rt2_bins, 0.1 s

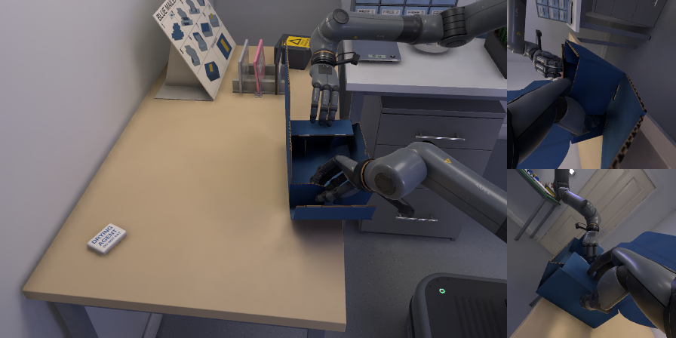R 583 -105 86, 7 42 -91, -12 90 41, 41, tips 17 18 123, 26 77 125, 6 75 125, -15 76 121. L 576 130 38, 70 4 -72, -5 100 0, 0, tips 17 -38 122, 24 -52 125, 6 -50 124, -13 -48 121. Base. Camera 586 866 699, 15 -76 -63, -99 -17 -3

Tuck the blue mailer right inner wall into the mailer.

0 127 127 132 128 127 129 186 128 128 128 128 128 128 128 128 128 128 128 128 128 128 128 128 128 128 255 128 128 128 128 128 128 128 128 128 128 128 128 128 128 128
